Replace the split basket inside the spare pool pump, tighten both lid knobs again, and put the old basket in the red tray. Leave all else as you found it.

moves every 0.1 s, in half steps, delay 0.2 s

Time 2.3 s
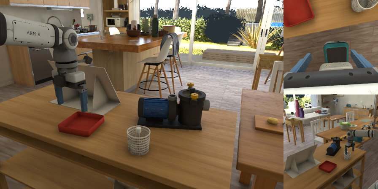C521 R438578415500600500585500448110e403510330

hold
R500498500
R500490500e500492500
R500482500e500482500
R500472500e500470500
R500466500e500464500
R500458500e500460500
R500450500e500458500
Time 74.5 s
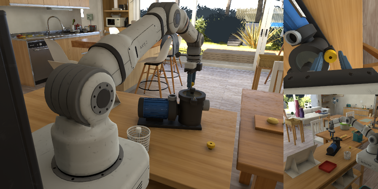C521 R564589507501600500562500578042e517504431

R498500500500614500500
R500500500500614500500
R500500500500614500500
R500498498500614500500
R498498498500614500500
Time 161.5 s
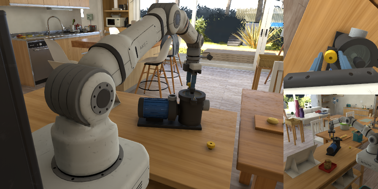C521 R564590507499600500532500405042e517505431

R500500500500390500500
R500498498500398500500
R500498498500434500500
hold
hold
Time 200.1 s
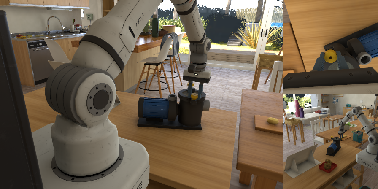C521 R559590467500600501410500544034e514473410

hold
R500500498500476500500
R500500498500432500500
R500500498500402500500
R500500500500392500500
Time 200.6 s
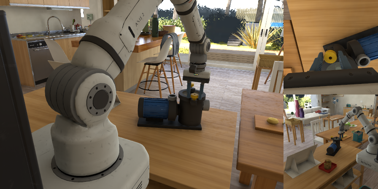C521 R559590467500600501405500532041e514473410

R500500500500390500500
R500498500500390500500
R498498500500390500500
R498498500500390500500
R500500500500390500500
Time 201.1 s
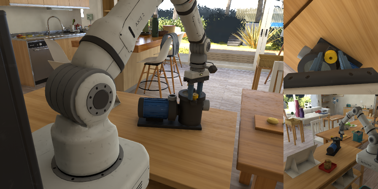C521 R559590466500600500421500439041e514473410

R500500500500390500500
R500500500500390500500
R500500500500390500500
R500500500500390500500
R500500500500390500500
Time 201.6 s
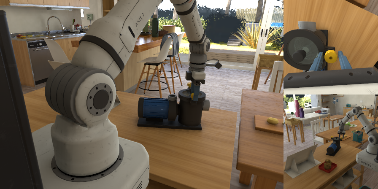C521 R559590466500600500510500400041e514473410

R498500500500390500500
R500500500500390500500
R500500500500414500500
R500500500500456500500
hold
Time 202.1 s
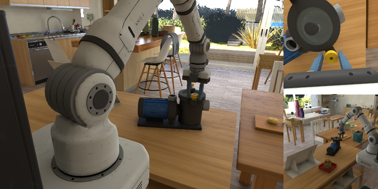C521 R559590466500600500588500453041e514473410

hold
R500498498500502500460
hold
R500500500
hold
hold
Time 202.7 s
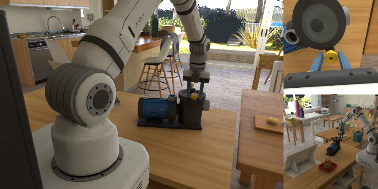C521 R559590466500600500593500463039e514473410

hold
R498500502500506500500
R498500502500544500500
R498500502500586500500
R498500502500608500500
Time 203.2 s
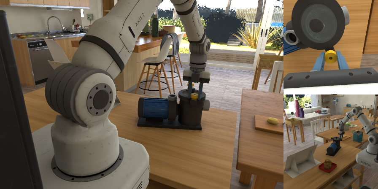C521 R559590466500600500591500458032e514473410

R498500502500612500500
R498500500500612500500
R498500500500612500500
R498500500500612500500
R498500500500610500500
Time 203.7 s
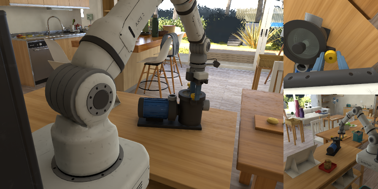C521 R559590466500600500518500402032e514473410

R498500500500610500500
R498500500500612500500
R498500500500612500500
R498500500500612500500
R498500502500612500500
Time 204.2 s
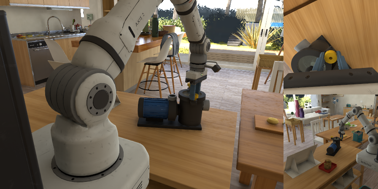C521 R559590466500600500426500433032e514473410

R500500500500606500500
R500500500502568500500
R500500500502528500500
R498500500500508500500
hold
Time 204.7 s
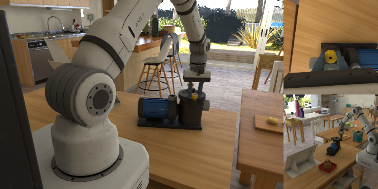C521 R559590467500600501400500504030e514473410

hold
R498500500500504500521
hold
R498500500500504500500
hold
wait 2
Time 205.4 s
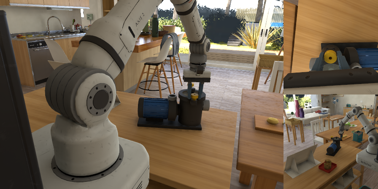C521 R559590467500600501400500505039e514473410

hold
hold
R500472500
R498442498
R489422485
R475422471
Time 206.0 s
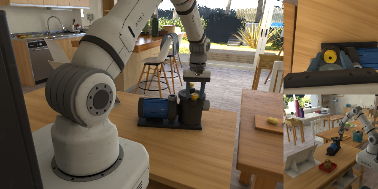C521 R559588467500600501400500506051e513472409

R457434450
R444450434
R446464434
R458476447
R478488469
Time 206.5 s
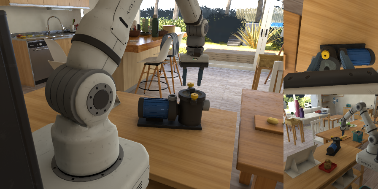C521 R551571457500600501400500506051e503458397

hold
hold
hold
hold
hold
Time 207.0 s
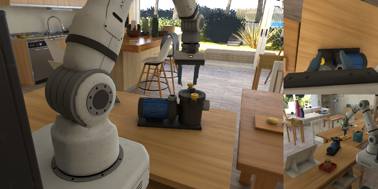C521 R545567449500600501400500506051e499453391

hold
hold
hold
hold
hold
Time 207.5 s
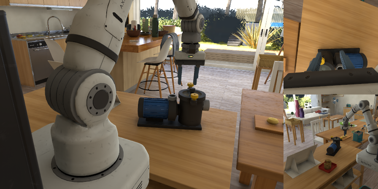C521 R545567449500600501400500506051e499453391

hold
hold
hold
hold
hold
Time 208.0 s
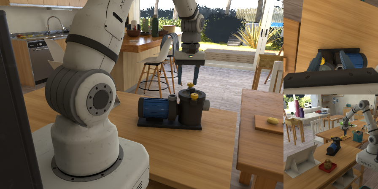C521 R545567449500600501400500506051e499453391

done
